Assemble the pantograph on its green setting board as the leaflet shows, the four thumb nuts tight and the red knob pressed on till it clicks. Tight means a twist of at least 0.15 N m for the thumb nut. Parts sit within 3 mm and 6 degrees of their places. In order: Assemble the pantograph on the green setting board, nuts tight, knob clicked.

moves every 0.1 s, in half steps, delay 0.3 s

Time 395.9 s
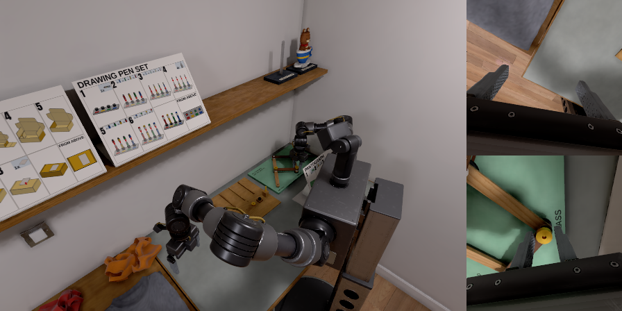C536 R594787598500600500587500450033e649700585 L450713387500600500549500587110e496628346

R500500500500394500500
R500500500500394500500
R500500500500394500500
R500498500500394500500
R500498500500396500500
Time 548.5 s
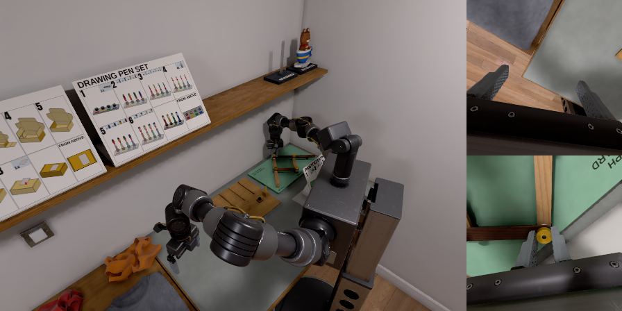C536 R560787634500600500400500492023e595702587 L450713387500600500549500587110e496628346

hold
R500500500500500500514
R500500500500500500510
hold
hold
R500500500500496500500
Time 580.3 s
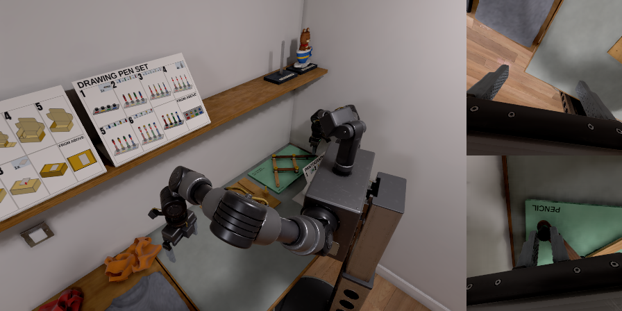C536 R630783633500600500452500412020e652683585 L450696387500600500549500587110e498613346

R500504500
hold
R500504500
hold
R501504498
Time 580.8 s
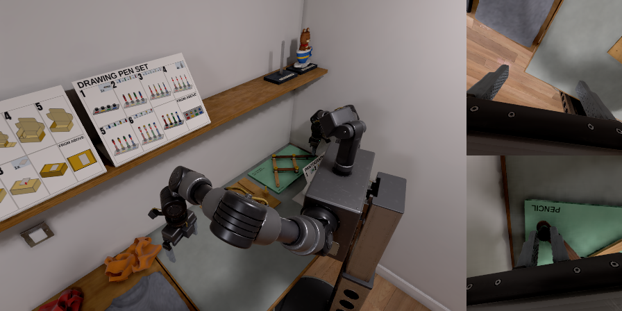C536 R630784633500600500452500412020e652683585 L450696387500600500549500587110e498613346

R500504500
R500504500
R500504500
hold
R500504500
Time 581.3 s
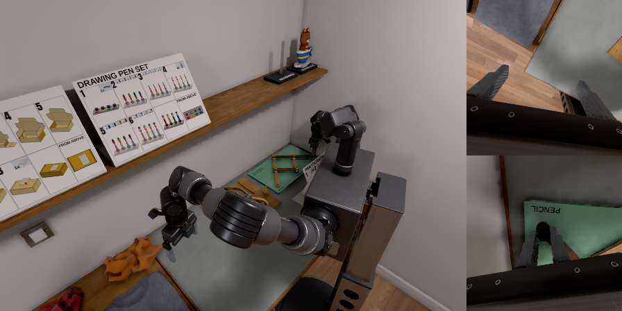C536 R630785633500600500452500412020e651684585 L450696387500600500549500587110e498613346

hold
R500504500
R498504499
R498504499
R500504500
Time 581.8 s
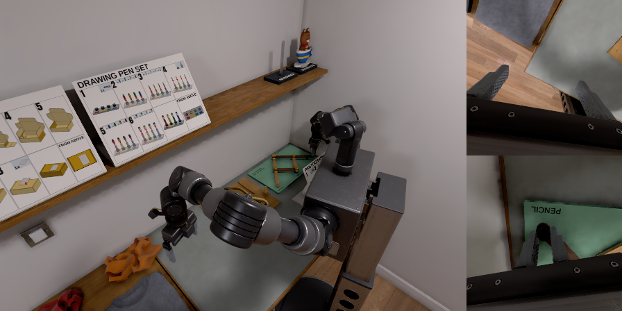C536 R630786633500600500452500412020e651684585 L450696387500600500549500587110e498613346

hold
R500502500
R500502500
hold
R500504500
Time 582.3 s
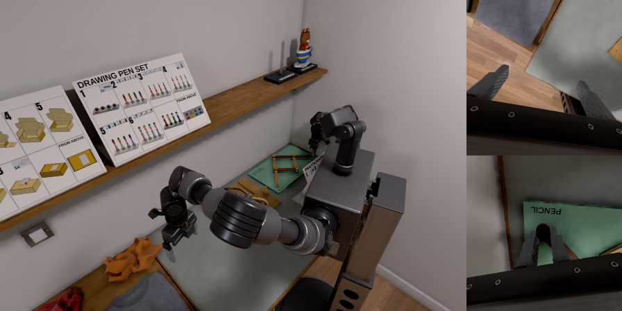C536 R630787633500600500452500412020e650684585 L450696387500600500549500587110e498613346

hold
R500500500
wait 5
R500500500500500500515
R500500500500500500512
hold
hold
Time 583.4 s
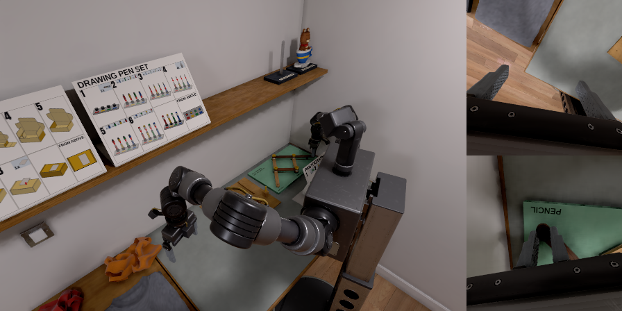C536 R630787633500600500452500412020e650684585 L450696387500600500549500587110e498613346

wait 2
R501498498
R500494500
R500488500
R500484500
R501480498
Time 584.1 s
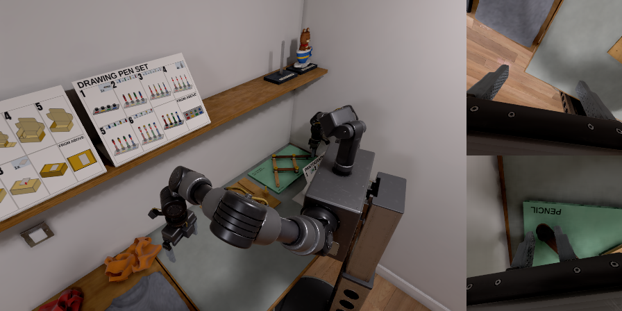C536 R630787633500600500452500412032e651684585 L450696387500600500549500587110e498613346

R499478497
R494474495
R486474488
R473474478
R460474469498498499500
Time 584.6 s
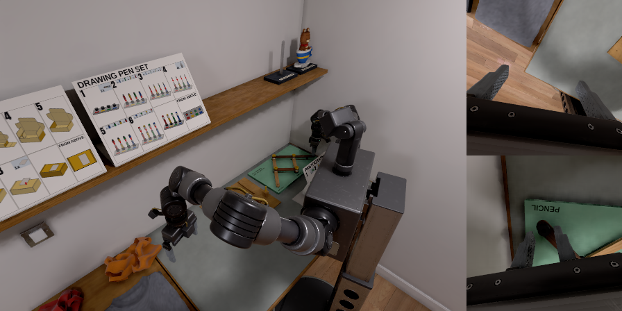C536 R629782633500600500452500412032e653683584 L450696387500600500549500587110e498613346

R450476457498496499500
R441482448500494500500
R432490439500492500500
R426496434500488500500
R423500430498486499500
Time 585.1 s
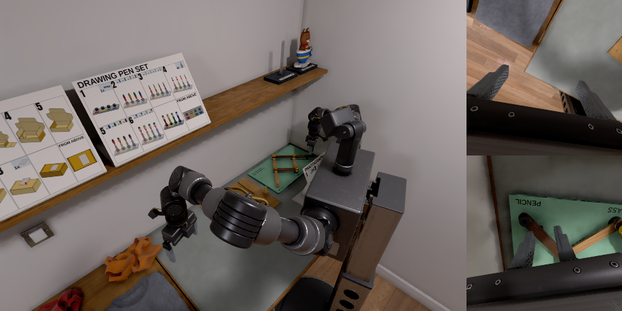C536 R620776625501600500454500411032e656682583 L450696387500600500549500587110e498613346

R421500429500486500500
R422498432499486502500
R422498432499486502500
R422498432497486501500e446490518 Le501500498
R420500431498486499500
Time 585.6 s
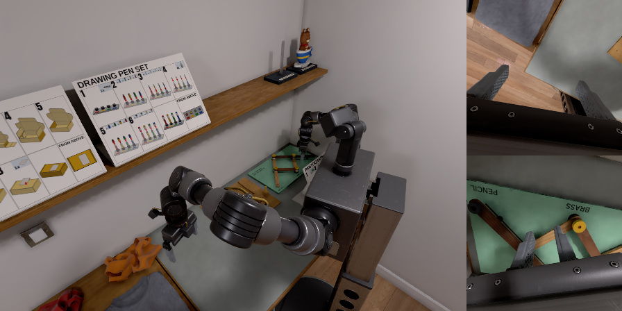C536 R601776608501600501464501407032e651681585 L450696387500600500549500587110e498613346

R420498431500486500500
R421500429500486500500
R423500430499486502500
R422500432497486501500
R421500429498486499500
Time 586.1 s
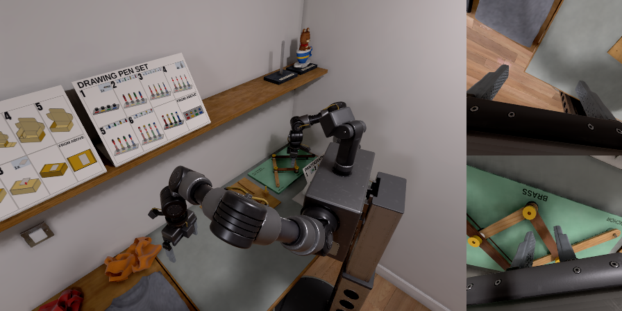C536 R582776591501600501475501403032e636680589 L450696387500600500549500587110e498613346

R421500429500486500500e406496505
R420500431500486500500
R420498431499486502500
R421498429500486500500
R423498430500486500500
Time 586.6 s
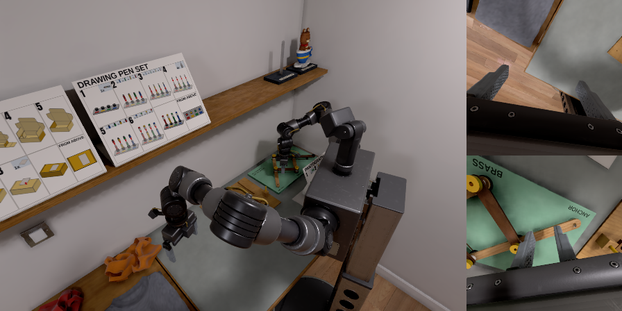C536 R563776575501600500487500401032e614680591 L450696387500600500549500587110e498613346

R423498430500486500500e397498478
R423500430499486502500
R421500429499486502500
R423500430500486500500
R424498433500486500500e405498457
